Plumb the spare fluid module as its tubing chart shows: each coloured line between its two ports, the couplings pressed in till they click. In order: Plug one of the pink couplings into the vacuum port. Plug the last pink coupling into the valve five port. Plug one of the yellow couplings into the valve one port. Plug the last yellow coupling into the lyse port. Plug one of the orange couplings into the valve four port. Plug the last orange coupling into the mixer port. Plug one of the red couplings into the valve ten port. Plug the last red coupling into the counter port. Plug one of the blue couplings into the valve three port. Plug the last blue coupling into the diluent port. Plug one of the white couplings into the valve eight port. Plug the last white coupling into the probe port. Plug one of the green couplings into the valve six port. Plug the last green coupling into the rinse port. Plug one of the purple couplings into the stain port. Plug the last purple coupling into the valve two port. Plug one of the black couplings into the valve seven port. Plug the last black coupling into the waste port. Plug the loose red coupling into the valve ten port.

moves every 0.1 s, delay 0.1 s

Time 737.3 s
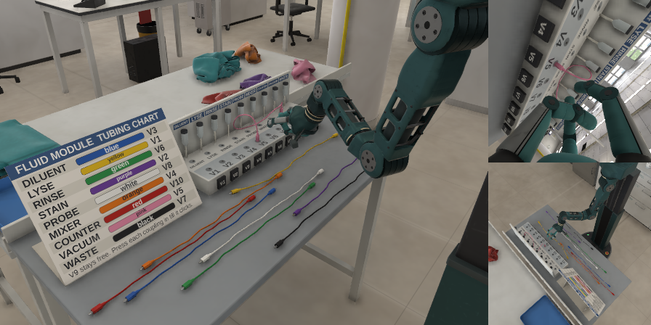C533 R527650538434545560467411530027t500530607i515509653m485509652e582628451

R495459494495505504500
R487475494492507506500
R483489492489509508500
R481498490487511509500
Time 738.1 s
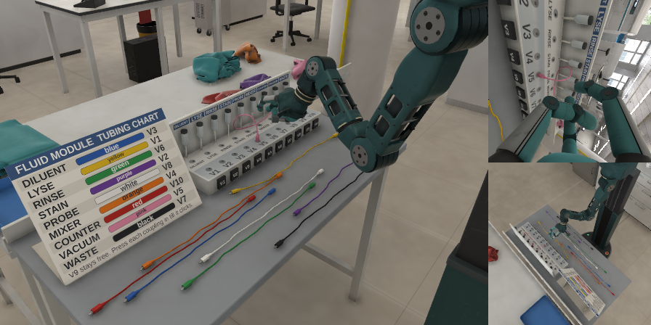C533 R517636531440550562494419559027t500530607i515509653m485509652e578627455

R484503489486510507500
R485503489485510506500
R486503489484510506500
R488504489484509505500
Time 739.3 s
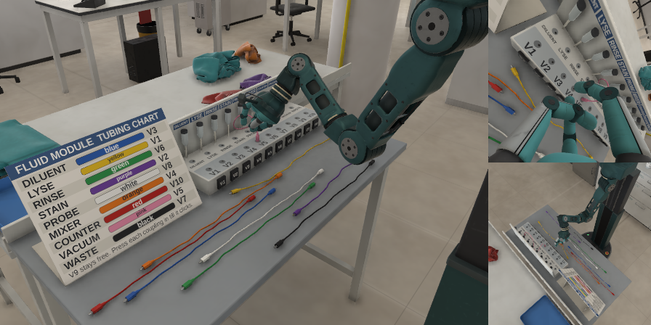C533 R503642516450577540538478590027t500530607i515509653m485509652e571624460

R497507492483507502500
R498507493483507502500
R499508492483507502500
R499508492483507502500
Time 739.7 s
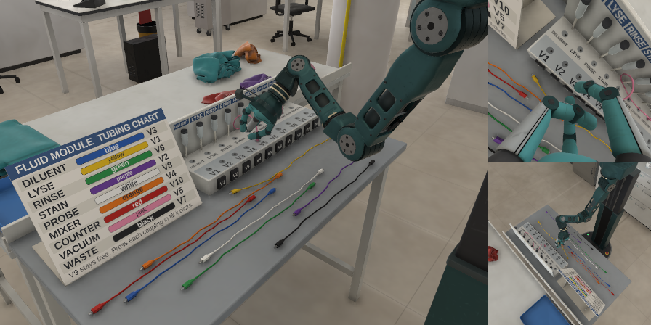C533 R502645512452584524548502588027t500530607i515509653m485509652e571623462

R500508492482508502500
R500508493482508502500
R500508493483507502500
R500508493483507502500
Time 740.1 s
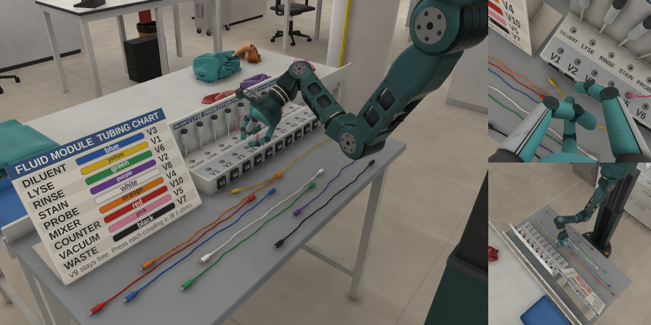C533 R502649508451587507557525578027t500530607i515509653m485509652e572623463

R501508493483507502500
R501509493482507502500
R501509492482507502500
R501509493483508502500
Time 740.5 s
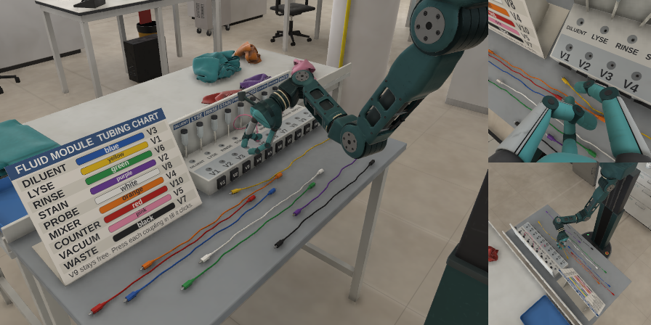C533 R502653505449585490564545562027t500530607i515509653m485509652e573623464

R502509493483508502500
R502511494484507502500
R501515494486506502500
R500526495489504501500
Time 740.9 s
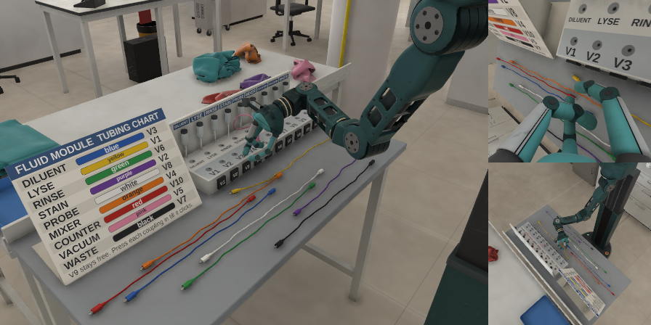C533 R503657502444580476568560542027t500530607i515509653m485509652e575623464

R499538497493503500500
R497540498
R496535497
R495525497
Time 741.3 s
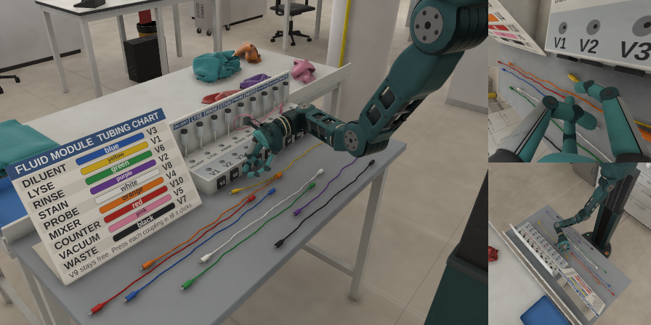C533 R502672500443577471569564534027t500530607i515509653m485509652e574622465

R496517498
R498509499500500500500
hold
hold
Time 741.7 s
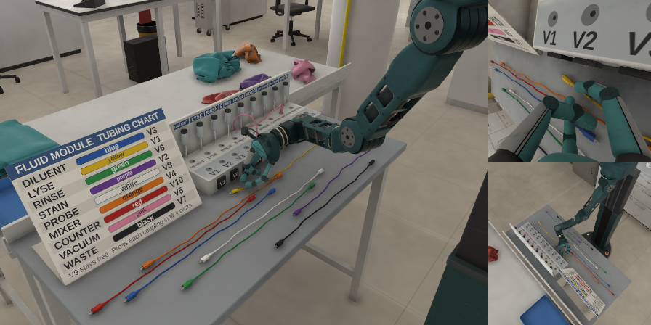C533 R500678499443577471568564534027t500530607i515509653m485509652e573621467

hold
R493506497500496500500
R486512494501493500500
R487514494
R493512497500498500500
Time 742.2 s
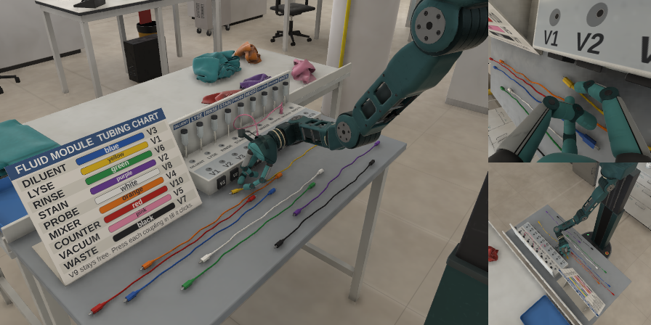C533 R498680498444577468567564538027t500530607i515509653m485509652e569618471

R498510498
R501508499
Ri503502501m498501502
Ri506504503m495503504
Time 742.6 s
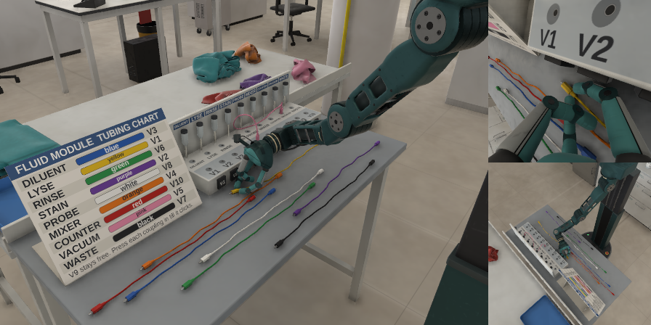C533 R496683497444576467565565539023t500530607i513507651m487508651e566614475

R500506499i510506504m492504505
Ri512507505m490506506
Ri515509506m487507506
Ri517510506m484509506
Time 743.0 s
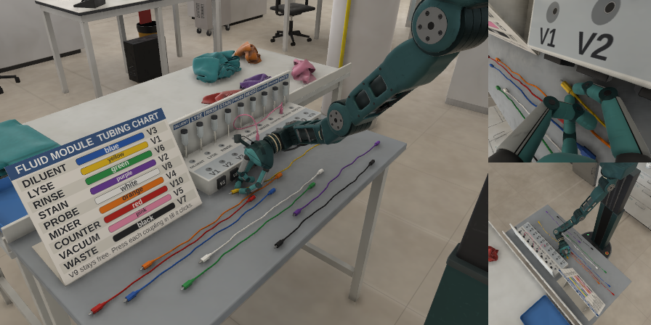C533 R496683497444576467565565539022t500530607i513507651m488507651e566614476

Ri491495499m510494497
Rt500499499i481489488m519489488
Rt500499498
Ri489494491m512493491
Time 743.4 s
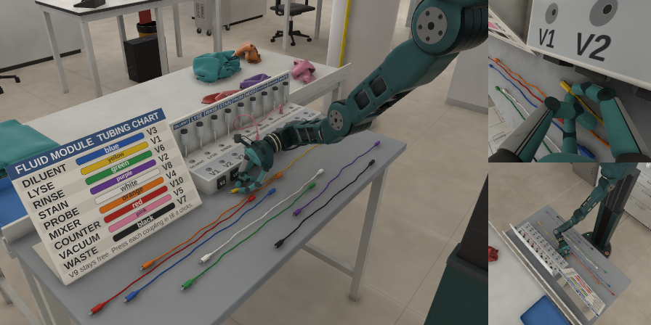C533 R496684498444576468565565539016t500530606i509505650m492505651e566614476

Ri490495493m511494492
Ri490495494m511495493
Rt500500501i491495495m510495494
Rt500501502m510495494
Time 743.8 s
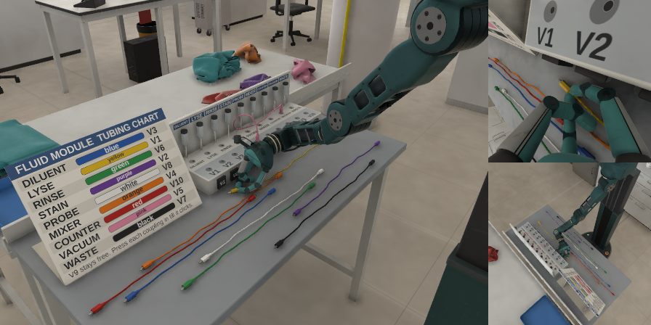C533 R496684498444576468565564539015t500529605i509505649m492504649e565614476

hold
Ri492496495
hold
hold
R501493499
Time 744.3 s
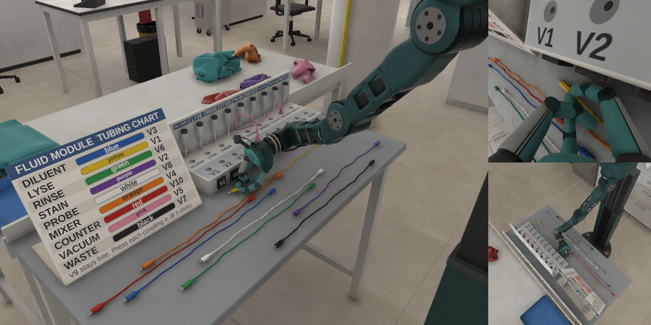C533 R496684498444576468565564539016t500530607i509505649m492504649e565614476

R501482499
R502473500t500499499m511494493
R503472500m512493492
R503481500m514492491
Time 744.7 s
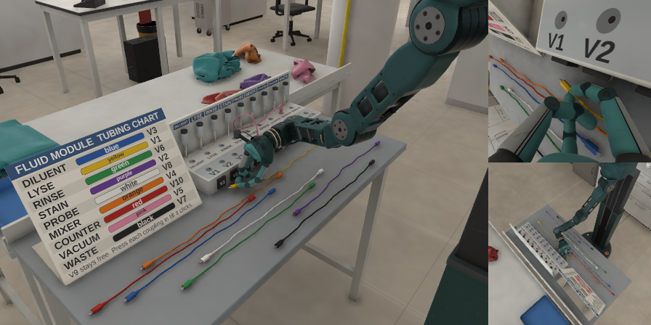C533 R496678498445577467566564539016t500530606i509505649m492504649e569618470

Rt500500501m514492490
Rm514492490
Ri490494494
hold
